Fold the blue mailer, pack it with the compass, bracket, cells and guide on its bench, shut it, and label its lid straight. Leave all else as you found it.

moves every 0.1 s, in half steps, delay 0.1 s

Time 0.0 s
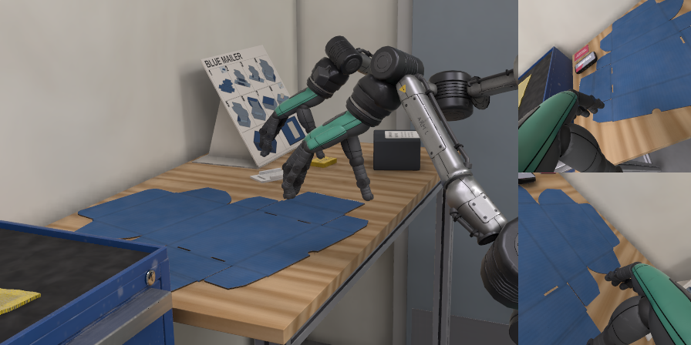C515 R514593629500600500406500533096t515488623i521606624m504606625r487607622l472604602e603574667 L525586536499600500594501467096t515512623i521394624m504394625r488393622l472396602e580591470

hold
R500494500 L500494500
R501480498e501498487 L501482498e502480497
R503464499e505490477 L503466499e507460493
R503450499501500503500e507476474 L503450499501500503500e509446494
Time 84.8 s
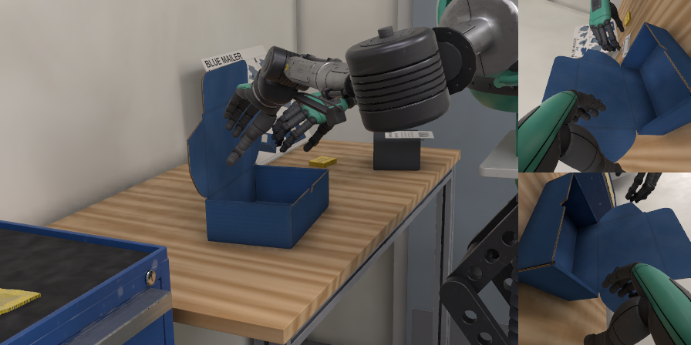C515 R517593643445580525433475430072t515503625i521590626m504591626r487591622l473591609e640561664 L488571563444581520491518402092t515507625i521400625m504400625r488400621l473401605e536531451

R508502559474558496500 L413458462505446473500r500499500l500499500
R509506560475558494500e504552453 L404488465505446473500
R508510559476558492500 L395518472505446473500
R507512561476560492500 L392540479505448473500
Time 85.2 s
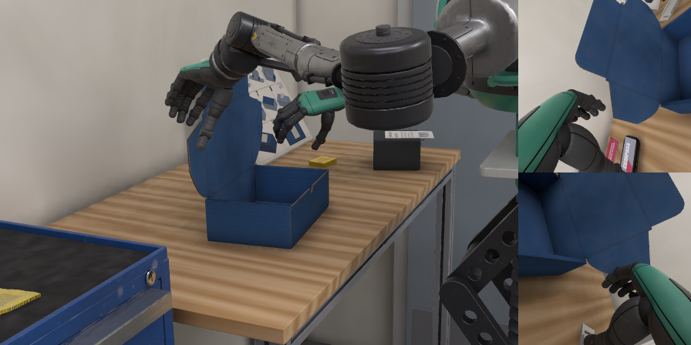C515 R520594657462588529409469474073t515503625i521590626m504591626r487591622l473591609e642571655 L467565554460591503538520410093t515507625i521399626m504400625r488399621l472400604e532532455

R503514559475560494500 L393558489506452475500
R500516557475558494500 L397570499504454479500e462542568
R495516556475558494500 L403576508503458481500e463542578
R489516555475558494500 L405578516503460483500e466542587
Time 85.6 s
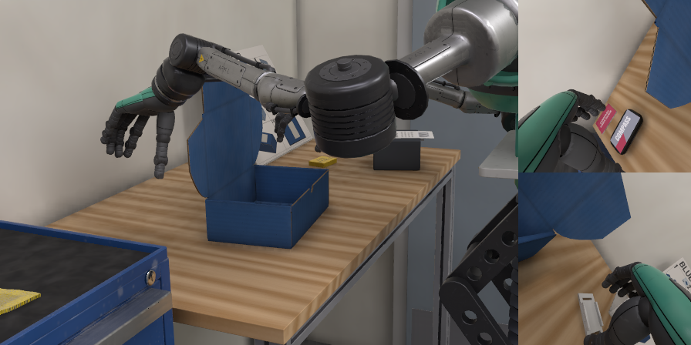C515 R520597668476594526405471515073t515503625i521590626m504591626r487591622l473591609e638578648 L448577551476597497567514427093t515507625i521400626m504400625r488399621l472399604e525540465

R484518549475558491500 L410582523503462483500
R477516544476556492500 L413582530503466483500
R472514537478550493500 L422574534501470487500
R469512530480546494500 L433566536502474489500
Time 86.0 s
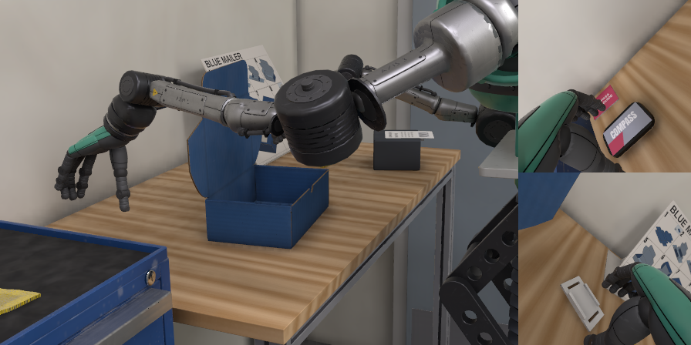C515 R517600678489598515419482557073t515503625i521590626m504591626r487591622l473591609e623582641 L429593556491600496585505448093t515507625i521400626m504400625r488399621l472399604e518547486

R462510526480546494500 L449552532502480494500
R450510523478550493500 L475528517
R449506517482546495500e412460501 L492508505499498502500
R470500507490526496500
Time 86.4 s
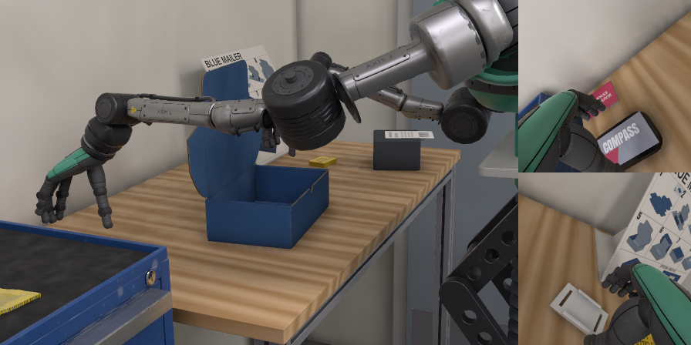C515 R507603683497600500447498585073t515503625i521590626m504591626r487591622l473591609e601576637 L420602561497600496591501458093t515507625i521400626m504400625r488399621l472399604e514547506

L500500500499500502500
hold
hold
hold
